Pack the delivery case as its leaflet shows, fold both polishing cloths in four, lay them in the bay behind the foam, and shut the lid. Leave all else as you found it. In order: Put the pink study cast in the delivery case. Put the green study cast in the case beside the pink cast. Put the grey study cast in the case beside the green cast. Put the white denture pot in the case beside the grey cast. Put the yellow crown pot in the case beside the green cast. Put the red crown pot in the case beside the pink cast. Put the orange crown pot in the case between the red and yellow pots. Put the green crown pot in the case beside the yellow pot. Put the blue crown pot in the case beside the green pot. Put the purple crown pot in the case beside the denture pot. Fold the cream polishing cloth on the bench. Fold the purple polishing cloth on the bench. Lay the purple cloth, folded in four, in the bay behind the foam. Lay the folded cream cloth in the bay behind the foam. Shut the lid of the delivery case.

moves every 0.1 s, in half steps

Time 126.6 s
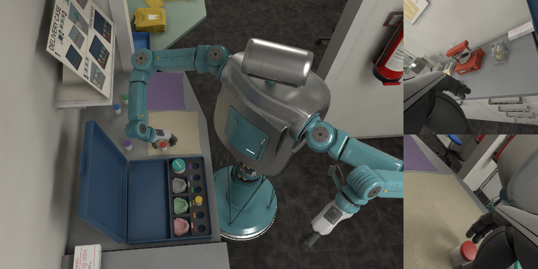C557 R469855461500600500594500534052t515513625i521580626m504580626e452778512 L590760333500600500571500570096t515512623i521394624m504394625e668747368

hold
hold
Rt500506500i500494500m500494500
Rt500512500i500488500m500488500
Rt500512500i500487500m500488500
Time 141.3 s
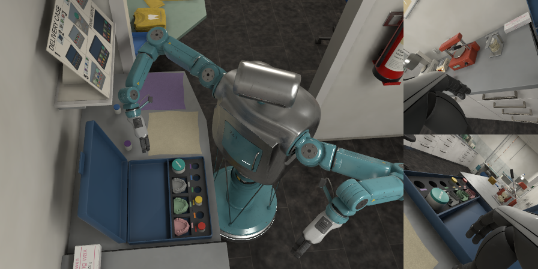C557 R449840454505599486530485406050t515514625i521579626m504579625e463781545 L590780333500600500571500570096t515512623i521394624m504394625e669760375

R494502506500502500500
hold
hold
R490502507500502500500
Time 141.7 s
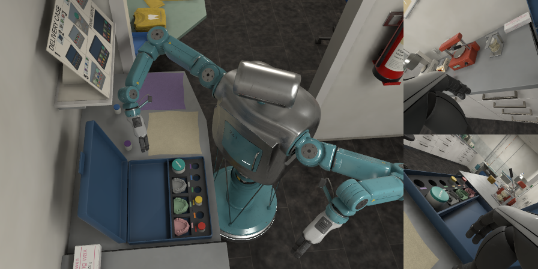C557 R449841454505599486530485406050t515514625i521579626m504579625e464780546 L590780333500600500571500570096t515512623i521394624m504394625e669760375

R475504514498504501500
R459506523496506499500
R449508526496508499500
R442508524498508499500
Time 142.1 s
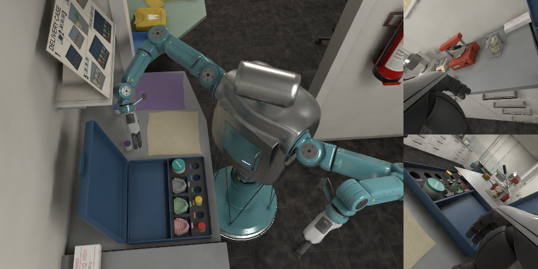C557 R440842459504598483525482405050t515514625i521579626m504579625e465779547 L590780333500600500571500570096t515512623i521394624m504394625e669760375

R440508516498508499500
R438508508498506501500
R439510504500506500500
R439510500
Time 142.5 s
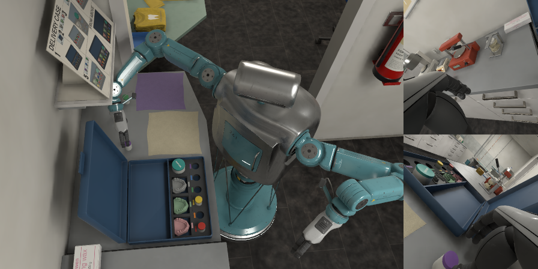C557 R426844461505598481521481404050t515514625i521579626m504579625e462783544 L590780333500600500571500570096t515512623i521394624m504394625e669760375

R440510495502504501500
R439508493502504501500
R440508489504504501500
R445508477507502502500
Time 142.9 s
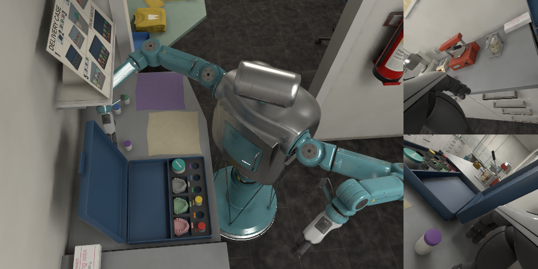C557 R415845459504598483519483403050t515514625i521579626m504579625e457789536 L590780333500600500571500570096t515512623i521394624m504394625e669760375

R453508462507500504500e472520444
R460506452507500504500
R469504447509498503500
R481504443509498503500
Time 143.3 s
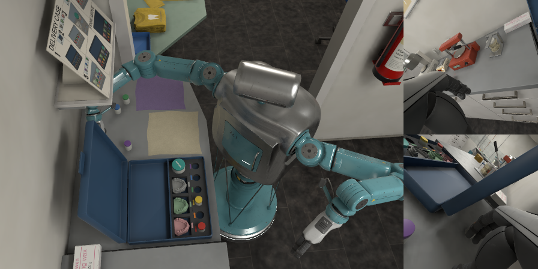C557 R406847449502599490520489403050t515514625i521579626m504579625e451793523 L590780333500600500571500570096t515512623i521394624m504394625e669760375

R490504438509498503500
R496502439507498502500
R500502437505498503500
R498500501500502500500
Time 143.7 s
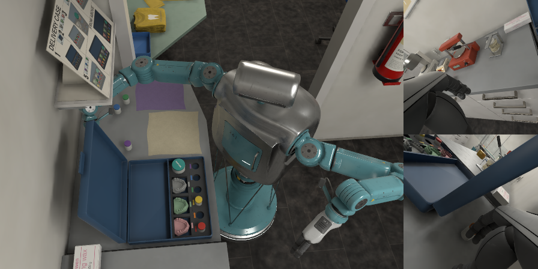C557 R405848444502600493521493402050t515514625i521579626m504579625e449794516 L589780333500600500571500570096t515512623i521394624m504394625e669760375

hold
R500500500500500500500
hold
hold
R500502500496500499500
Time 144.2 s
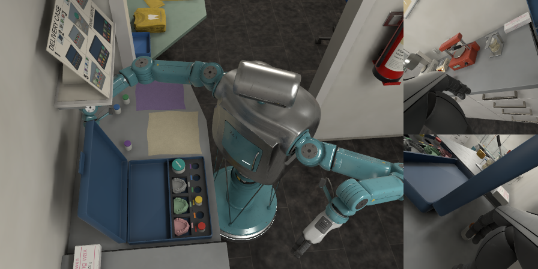C557 R405848444502600493521493402050t515514625i521579626m504579625e449794516 L589780333500600500571500570096t515512623i521394624m504394625e669760375

R500504500491500499500
R499508498487502498500
R501508496482502497500
R501508491480502496500
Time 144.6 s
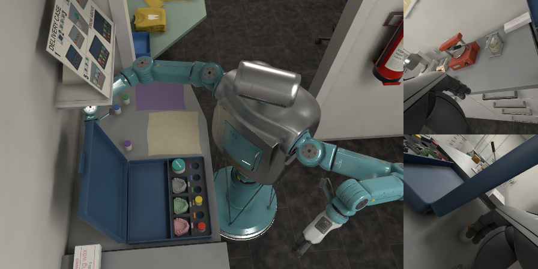C557 R405849443503599484520483403050t515514625i521579626m504579625e450796517 L590780333500600500571500570096t515512623i521394624m504394625e669760375

R502508487480502496500
R501506477482502497500
R501504470484502496500
R503504468487502498500
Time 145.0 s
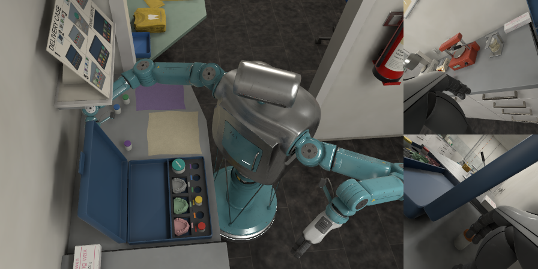C557 R405850438506595471518470406050t515514625i521579626m504579625e450799516 L590780333500600500571500570096t515512623i521394624m504394625e669760375

R502502466489502499500
R502500466494502500500
R504500465496502499500
R502500472
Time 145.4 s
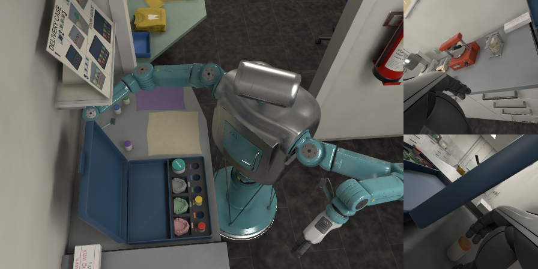C557 R406850430506594465516465408050t515514625i521579626m504579625e450802512 L590780333500600500571500570096t515512623i521394624m504394625e669760375

R500502481498500499500
R500500492
hold
hold
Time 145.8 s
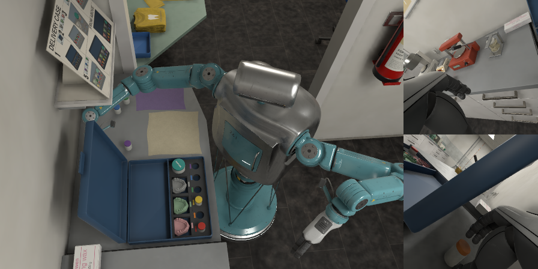C557 R406850428506593464516464408050t515514625i521579626m504579625e450802511 L590780333500600500571500570096t515512623i521394624m504394625e669760375

R500500500
R499502498
R502504493504500501500
R504504486507500502500
R505508482511500503500
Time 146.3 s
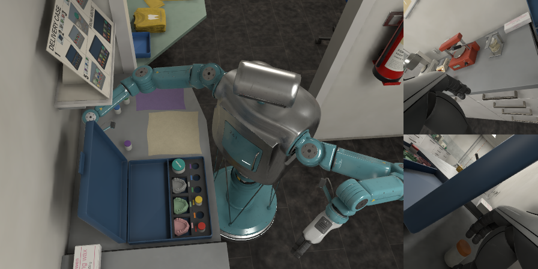C557 R406851427506594466516466407050t515514625i521579626m504579625e449802509 L589780333500600500571500570096t515512623i521394624m504394625e669760375

R504512480516500504500
R504510484518500503500
R505508488516500504500
R504508493516500504500
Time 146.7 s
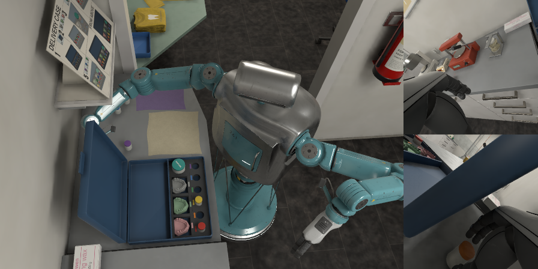C557 R407853424504597478517477404050t515514625i521579626m504579625e448800505 L590780333500600500571500570096t515512623i521394624m504394625e669760375

R503508495518500503500
R501506496518500503500
R501502496516500504500
R501502498516500504500
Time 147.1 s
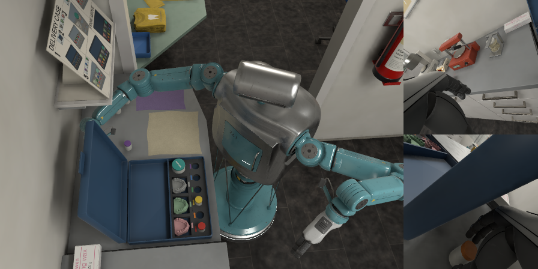C557 R407855423502599490517490402050t515514625i521579626m504579625e447798502 L590780333500600500571500570096t515512623i521394624m504394625e669760375

R501502498516500504500
R499500498513500502500
R499500498509500501500
R500500500504500501500
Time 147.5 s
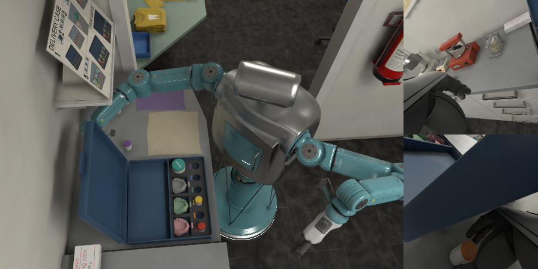C557 R407855423500600499517499401050t515514625i521579626m504579625e447796499 L590780333500600500571500570096t515512623i521394624m504394625e669760375

hold
R500500500
hold
Rt500505500i500497500m500497500
Rt500511500i500491500m500492500
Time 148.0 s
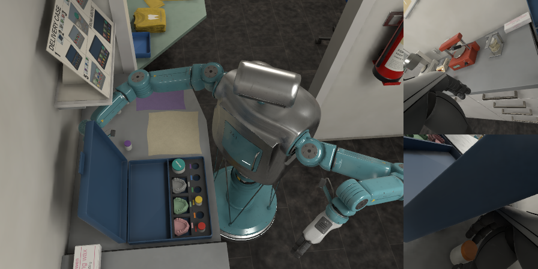C557 R407855423500600500517500401046t515517625i521578626m504578625e447796499 L590780333500600500571500570096t515512623i521394624m504394625e669760375

Rt500514500i500488500m500488500
Ri500488500m500488500
Rt500505499i500496499m500498500
Rt501511497i500493498m500497499
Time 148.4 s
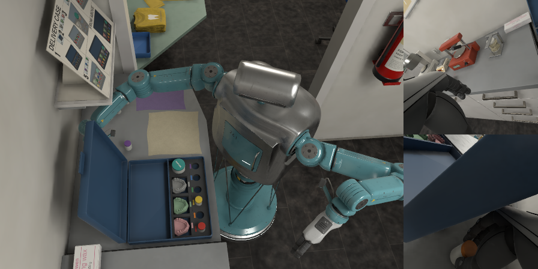C557 R407855423500600500517500401026t515527625i521567625m504568626e447796499 L590780333500600500571500570096t515512623i521394624m504394625e669760375

Rt501518495i499490497m501496498
Rt501514496i499491498
Rt501511497
Rm500495498
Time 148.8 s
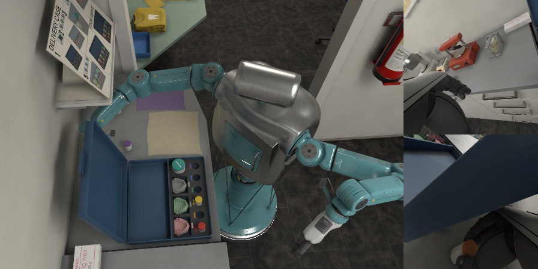C557 R407855423500600500517500401023t515529624i521567625m504568625e447796499 L590780333500600500571500570096t515512623i521394624m504394625e669760375

hold
Ri500492498
hold
hold
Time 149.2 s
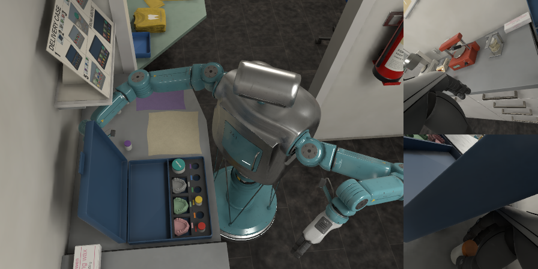C557 R407855423500600500517500401023t515529624i522566625m504568625e447796499 L590780333500600500571500570096t515512623i521394624m504394625e669760375

R500494500493500498500
R501488502487500498500
R499488504480500496500
R498492507475500495500
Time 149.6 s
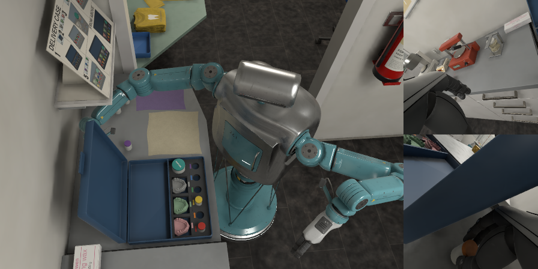C557 R408853423502599489517489402023t515529624i522566625m504568625e447797502 L590780333500600500571500570096t515512623i521394624m504394625e669760375

R496494507474500496500
R497496511473500494500
R494498523473500494500
R492500536474500496500
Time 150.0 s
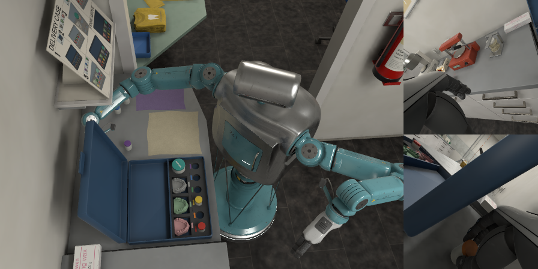C557 R407852426506595470516469406023t515529624i522566625m504568625e449801507 L590780333500600500571500570096t515512623i521394624m504394625e669760375

R492500550479500498500
R494500562487500498500
R499498565
R501498565
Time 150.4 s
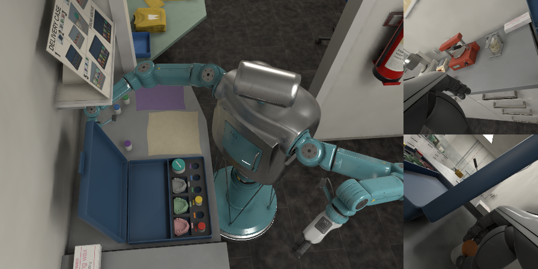C557 R406851438507592462516461409023t515529624i522566625m504568625e451802517 L590780333500600500571500570096t515512623i521394624m504394625e669760375

R501498565
R503496564
R508488560
R515482556
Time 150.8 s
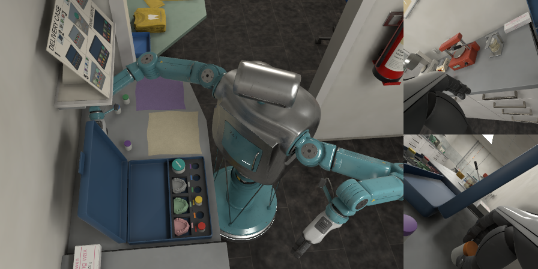C557 R407850452506592462516461409022t515529624i522565625m504568625e454799527 L589780333500600500571500570096t515512623i521394624m504394625e669760375

R523474549500498500500
R534466542
R544466528500496500500t501512497m500494499
R555472515502496499500
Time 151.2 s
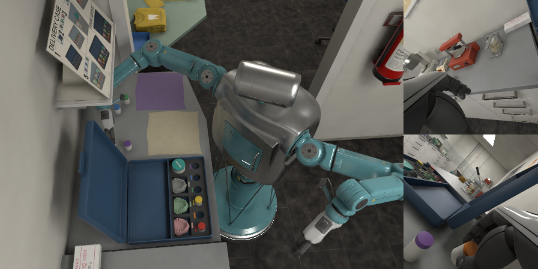C557 R415843459507592462518462409022t516529624i522565625m504568625e458791538 L590780333500600500571500570096t515512623i521394624m504394625e669760375

R561480507504496499500t502514496i499492498m500493498
R561486502508496500500t501515495
R563488500509494501500t501516495i499491497m501492497
R564492497509494501500t501515496m501493498
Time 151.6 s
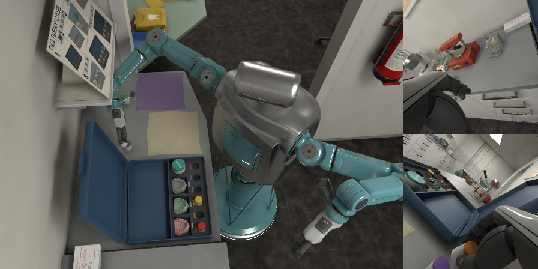C557 R428840460507594468521467408021t516530624i521564625m504567625e463782545 L590780333500600500571500570096t515512623i521394624m504394625e669760375

R565492493511494501500t500514496
R562492485513492502500i500492498
R561492479514490504500i500493498
R558494476511490503500t500514496
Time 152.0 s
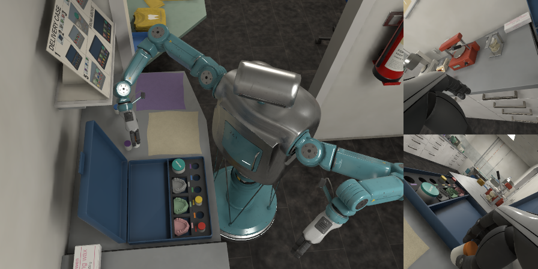C557 R442839457506597477527476407021t516529624i522564625m504567625e465778547 L590780333500600500571500570096t515512623i521394624m504394625e669760375

R546496478509492503500
R533500484509494501500t500511498i499495499m500494498
R516500491t500508498i499496499m500495498
hold
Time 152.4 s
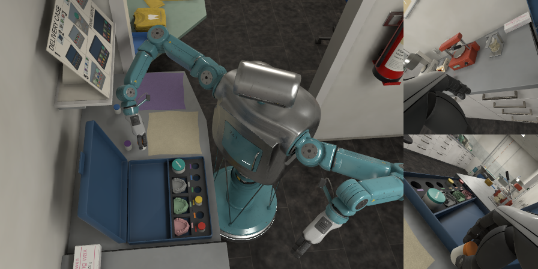C557 R447839454506598482530481407022t516529624i521564625m503567625e464779546 L590780333500600500571500570096t515512623i521394624m504394625e669760375

Rt500508498i500497499
Rt500508498
R503500497
R512498484502496501500
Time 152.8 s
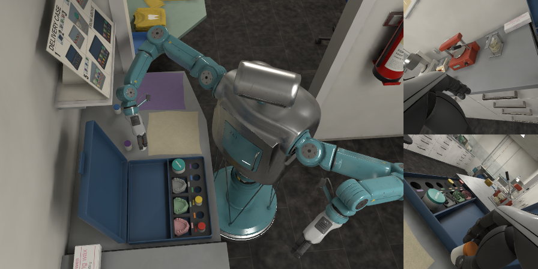C557 R448839453506598482530481407022t516529624i522564625m503567625e464779546 L590780333500600500571500570096t515512623i521394624m504394625e669760375

R526496467503490503500
R541494450505484503500
R550492437507482504500
R554492431507482504500
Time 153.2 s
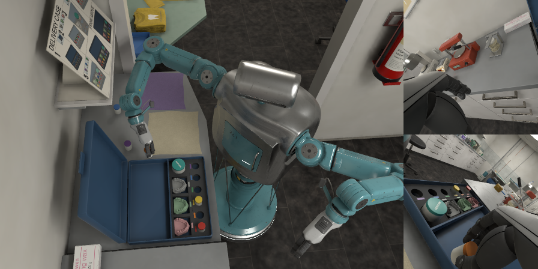C557 R456837442505599488541486410022t516529624i522564625m503567625e459788539 L590780333500600500571500570096t515512623i521394624m504394625e669760375

R556494431507480504500e465554427
R557496433507480504500
R557496433505480503500
R557498434505480503500
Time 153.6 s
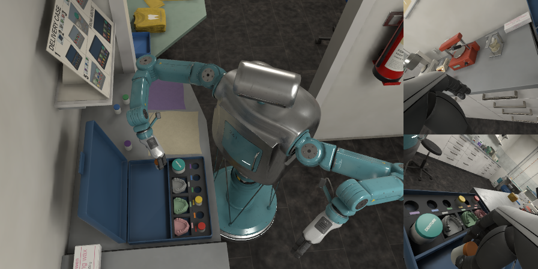C557 R468837428505600493555492417022t516529624i522564625m503567625e452799523 L590780333500600500571500570096t515512623i521394624m504394625e669760375

R557498433503480503500
R557498433503478503500
R557500434503478503500
R557500434502478501500t499509498m501495498
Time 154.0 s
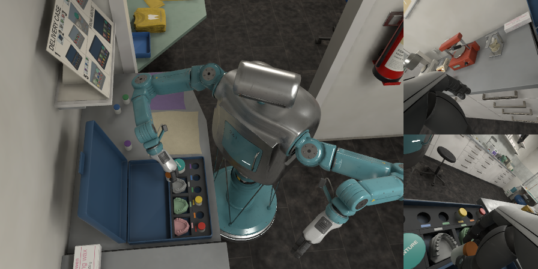C557 R480837414503600497567496426022t516529624i522564625m503567625e449805502 L590780333500600500571500570096t515512623i521394624m504394625e669760375

R557500434501478502500
R557502433501478502500
R559502432501478504500t499510497i499496499m501494498
R559502434501478504500
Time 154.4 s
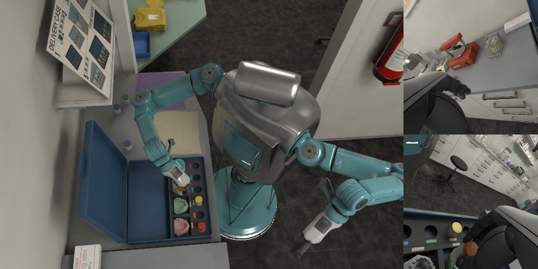C557 R491837401502600498577498437022t515529624i522564625m504567625e451808481 L589780333500600500571500570096t515512623i521394624m504394625e669760375

R559504434501478502500t500511497i499495499
R560506436501478502500t501513497i499494499m500493498
R559508438501480502500t501515496i500493498
R553522448501486502500t501514496
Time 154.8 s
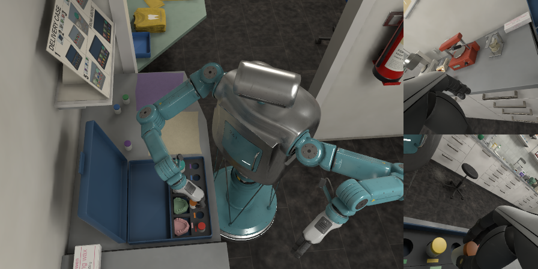C557 R505839386500600500587500451021t515529624i521564625m504568625e458807462 L590780333500600500571500570096t515512623i521394624m504394625e669760375

R546536459500492500500t501513496i500494498
R530542474t500512497i499495499
R513538488t500509498i499497500m501494498
R504524499498500501500t500508498i499498499
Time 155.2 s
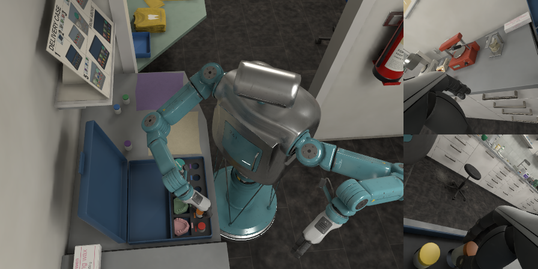C557 R510846381500600500588500453022t515529624i521564625m504568625e464810455 L590780333500600500571500570096t515512623i521394624m504394625e669760375

Rt500507498i500498499
Rt500506498m500495498
Rt500507498
Rt501509498i499497499m500494498
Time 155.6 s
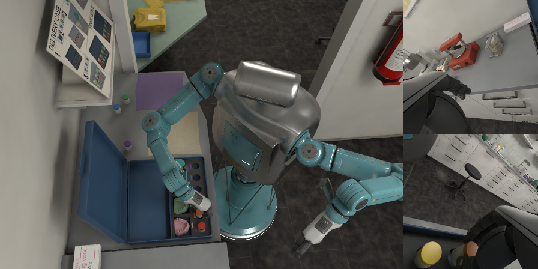C557 R510847381500600500588500453022t515528624i521564625m504567625e464811456 L590780333500600500571500570096t515512623i521394624m504394625e669760375

R500502500t501511497i499496499
R500504500t501512497i499495499m500493498
R500506500i500495499
R500508500
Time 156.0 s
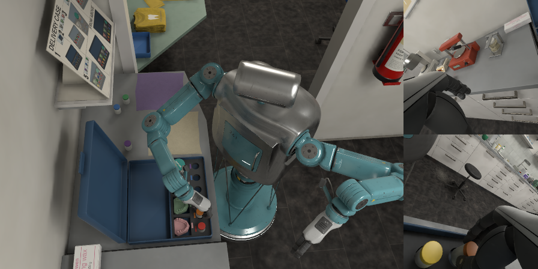C557 R510848381500600500588500453022t515529624i521564625m504567625e464811456 L590780333500600500571500570096t515512623i521394624m504394625e669760375

R500510500
R500510500
R500510500t500510498i499496499
R500512500
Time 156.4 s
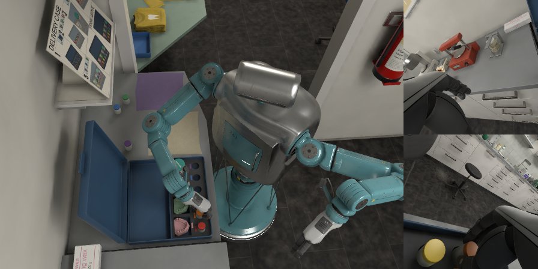C557 R510850381500600500588500453022t516529624i521564625m503567625e464812456 L590780333500600500571500570096t515512623i521394624m504394625e669760375

R500512500
R499510498t500509498i500497500m501494498
R499510498m501495498
R500510500t499508498i500498499
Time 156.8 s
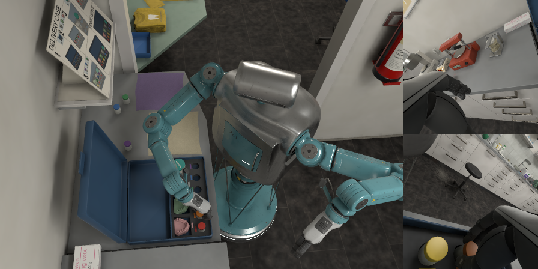C557 R510853381500600500588500453022t516529624i521564626m504567625e465813457 L590780333500600500571500570096t515512623i521394624m504394625e669760375

Rt499507498i500498499m500496498
R500504500t499506498
Rt499508498m500495498
Rt499509498i500497500
Rt500509498i500497499
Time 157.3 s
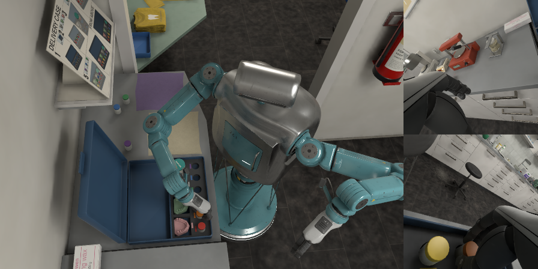C557 R510853381500600500588500453022t516529624i521564625m504567625e465814457 L590780333500600500571500570096t515512623i521394624m504394625e669760375

Rt500503500i500499500m500499500
R500500500t500499500i500501500m500501500
Rt500498500i500502500m500502500
Rt500498500i500503500m500502500
Rt500498500i500503500m500503500
Rt500494500i500506500m500505500
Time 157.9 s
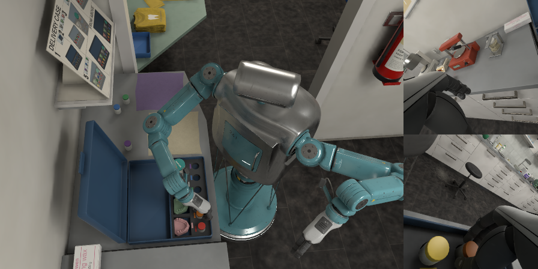C557 R510853381500600500588500453027t516526624i522567625m503569625e465814457 L590780333500600500571500570096t515512623i521394624m504394625e669760375

Rm500504500
Ri500504500m500502500
R500498500
R500486500
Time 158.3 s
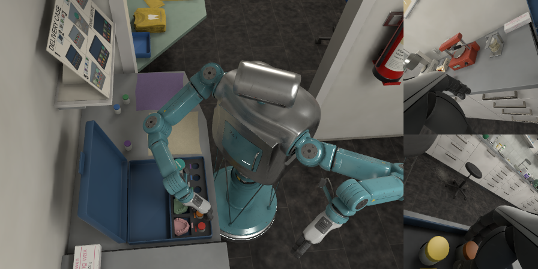C557 R510853381500600500588500453037t516521624i522572625m503573625e465814457 L590780333500600500571500570096t515512623i521394624m504394625e669760375

R500472500
R497458503500502500500m501500501
R491450511500504500500
R484454524500506500500
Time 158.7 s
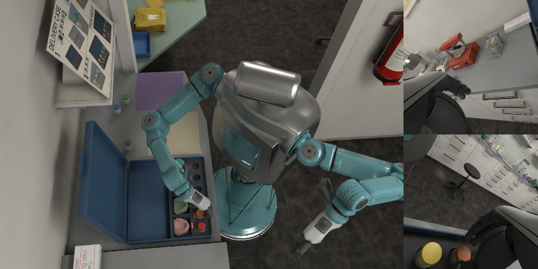C557 R509845382500600500588500452037t516520624i522573625m504574626e463810457 L590780333500600500571500570096t515512623i521394624m504394625e669760375

R476464532500508500500
R478476530502508499500
R482486522502506499500
R491494511
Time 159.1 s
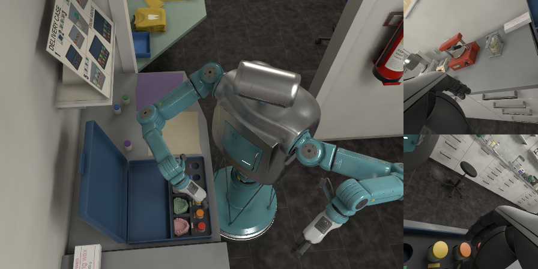C557 R505839388500600500585500447038t516520624i522573625m504574626e458808463 L589780333500600500571500570096t515512623i521394624m504394625e669760375

hold
hold
R500500500
B500500499
B498501490
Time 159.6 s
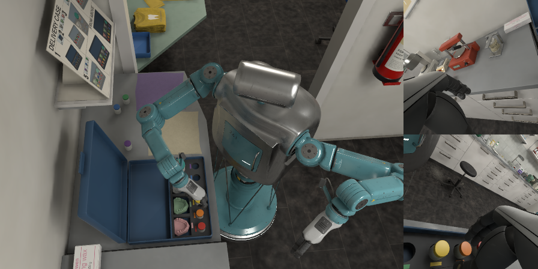C557 R505839389500600500585500447038t516520624i522573625m504574626e458808463 L589780333500600500571500570096t515512623i521394624m504394625e669760375

B494502473
B490504456
B487505445
B486506440
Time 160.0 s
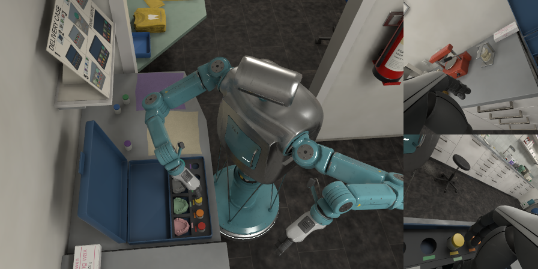C557 R500839399500600500578500437038t516520624i522573625m504574626e462808479 L577780334500600500579500561096t515512623i521394624m504394625e661760366

B486506442
B488505450
B492503464
B496501482
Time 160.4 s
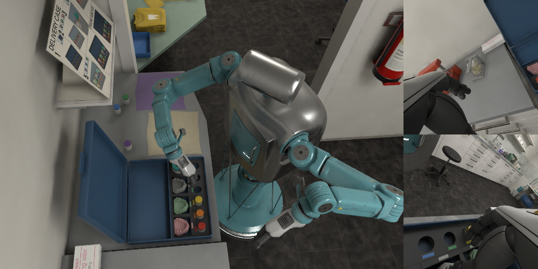C557 R496839414500600500567500426038t516520624i522573625m504574626e471808498 L563779337500600500587500549096t515512623i521394624m504394625e650760356

hold
hold
hold
hold
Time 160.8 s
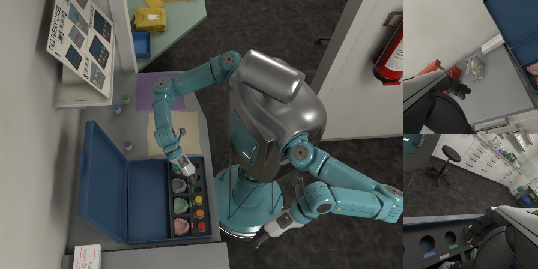C557 R496839414500600500567500426038t516520624i522573625m504574626e471808498 L562780337500600500588500548096t515512623i521394624m504394625e650760355

R492500521500492500500t500499500i499501500
R484500545500482500500t500494500i499507500m500506500
R475500568500474500500
R469502585500468500500i500505500
